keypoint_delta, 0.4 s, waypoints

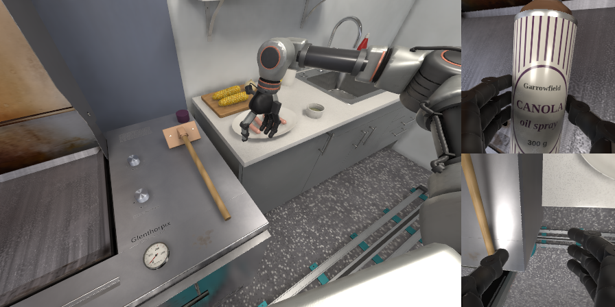R 86 378 473, -11 99 -8, 83 14 55, 75, tips 0 -47 145, 23 45 147, 0 46 147, -23 46 147. L -771 406 104, -64 73 23, 67 39 63, 59, tips 0 40 145, 23 -38 146, 0 -37 147, -23 -37 146. Base. Camera 685, 0 71 71, 100 0 0

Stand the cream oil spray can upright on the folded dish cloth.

R501500500503501503495500498t500500500i500500500m500500500r500500500 L585494547479475514501489528t500475494i500514498m500514498r500514498 B500500500
